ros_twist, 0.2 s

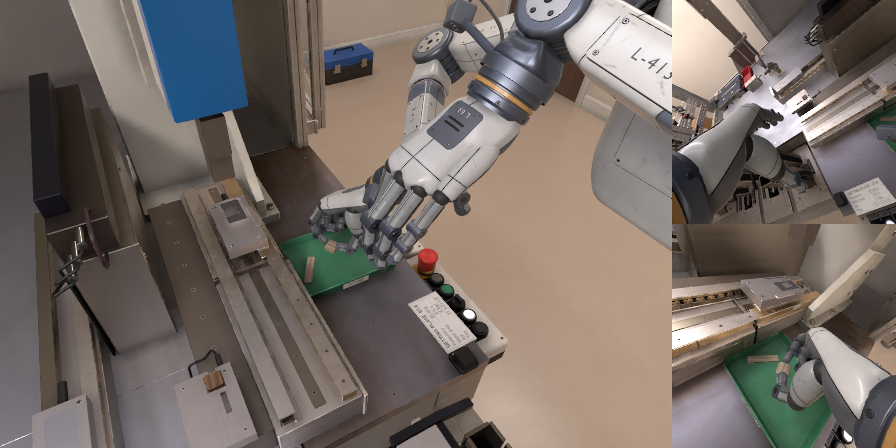R 426 -286 42, 29 12 -95, 50 -86 4, 8, tips 18 30 106, 18 62 108, 6 44 65, -10 42 58, -21 40 53. L 440 -49 305, 0 0 -100, -100 0 0, 96, tips 15 12 123, 21 -106 124, 4 -106 125, -13 -107 122, -28 -104 102. Camera 671 225 632, -32 -65 -68, -89 45 -1

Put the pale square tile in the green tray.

right_twist: {linear: {x: -0.008, y: -0.001, z: -0.112}, angular: {x: 0.00, y: 0.00, z: 0.00}}
right_gripper: {position: 0.005}
right_thumb: {thumb_x: 0.000, thumb_y: 0.000, thumb_z: 0.000}
right_index: {index_x: 0.000, index_y: 0.000, index_z: 0.000}
right_middle: {middle_x: 0.000, middle_y: 0.000, middle_z: 0.000}
right_ring: {ring_x: 0.000, ring_y: 0.000, ring_z: 0.000}
right_little: {little_x: 0.000, little_y: 0.000, little_z: 0.000}
left_twist: {linear: {x: 0.000, y: 0.000, z: 0.000}, angular: {x: 0.00, y: 0.00, z: 0.00}}
left_gripper: {position: 0.096}
left_thumb: {thumb_x: 0.000, thumb_y: 0.000, thumb_z: 0.000}
left_index: {index_x: 0.000, index_y: 0.000, index_z: 0.000}
left_middle: {middle_x: 0.000, middle_y: 0.000, middle_z: 0.000}
left_ring: {ring_x: 0.000, ring_y: 0.000, ring_z: 0.000}
left_little: {little_x: 0.000, little_y: 0.000, little_z: 0.000}
